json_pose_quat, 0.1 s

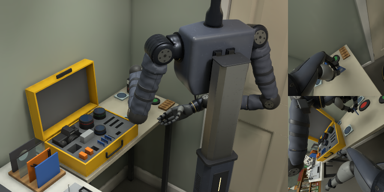R 174 112 161, -51 86 -9, 78 42 -46, 96, tips 15 -12 123, 21 106 124, 4 106 125, -13 107 122, -28 104 102. L 443 107 137, 1 -1 -100, -59 81 -1, 0, tips 15 -40 125, 24 -54 125, 7 -53 125, -10 -43 56, -22 -42 51. Base. Camera -1264 837 1290, 79 -32 -53, -36 -93 3
{"right": {"position": [0.174, 0.112, 0.161], "rotation": [0.650, -0.507, -0.535, -0.185], "gripper": 0.096, "thumb": [0.015, -0.012, 0.123], "index": [0.021, 0.106, 0.124], "middle": [0.004, 0.106, 0.125], "ring": [-0.013, 0.107, 0.122], "little": [-0.028, 0.104, 0.102]}, "left": {"position": [0.443, 0.107, 0.137], "rotation": [0.005, -0.308, 0.951, -0.006], "gripper": 0.000, "thumb": [0.015, -0.040, 0.125], "index": [0.024, -0.054, 0.125], "middle": [0.007, -0.053, 0.125], "ring": [-0.010, -0.043, 0.056], "little": [-0.022, -0.042, 0.051]}, "base": [0.000, 0.000, 0.000]}

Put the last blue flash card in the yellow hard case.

{"left": {"position": [0.415, 0.166, 0.137], "rotation": [0.004, -0.316, 0.949, -0.002], "thumb": [0.017, -0.056, 0.119], "index": [0.022, -0.047, 0.122], "middle": [0.006, -0.045, 0.121], "ring": [-0.010, -0.044, 0.056], "little": [-0.021, -0.041, 0.052]}}
